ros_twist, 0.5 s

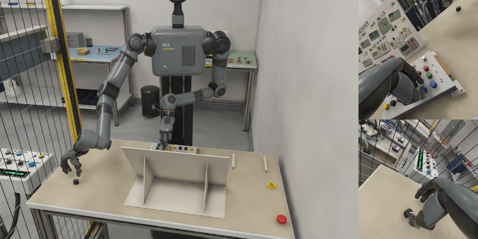R 515 -516 69, 0 0 -100, -50 -86 0, 45, tips 17 16 123, 26 78 125, 6 78 124, -13 40 66. L 282 -93 65, 0 0 -100, -99 17 0, 15, tips 17 -31 124, 25 -62 125, 6 -62 125, -13 -40 67. Camera 1590 -120 863, -89 7 -45, 8 100 0

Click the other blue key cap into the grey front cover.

right_twist: {linear: {x: 0.000, y: 0.000, z: 0.000}, angular: {x: 0.00, y: 0.00, z: 0.00}}
right_gripper: {position: 0.045}
right_thumb: {thumb_x: 0.000, thumb_y: 0.000, thumb_z: 0.000}
right_index: {index_x: 0.000, index_y: 0.000, index_z: 0.000}
right_middle: {middle_x: 0.000, middle_y: 0.000, middle_z: 0.000}
right_ring: {ring_x: 0.000, ring_y: 0.000, ring_z: 0.000}
left_twist: {linear: {x: 0.000, y: 0.000, z: 0.000}, angular: {x: 0.00, y: 0.00, z: 0.00}}
left_gripper: {position: 0.000}
left_thumb: {thumb_x: 0.000, thumb_y: -0.014, thumb_z: 0.000}
left_index: {index_x: -0.003, index_y: 0.019, index_z: 0.000}
left_middle: {middle_x: 0.000, middle_y: 0.019, middle_z: 0.000}
left_ring: {ring_x: 0.000, ring_y: 0.000, ring_z: 0.000}
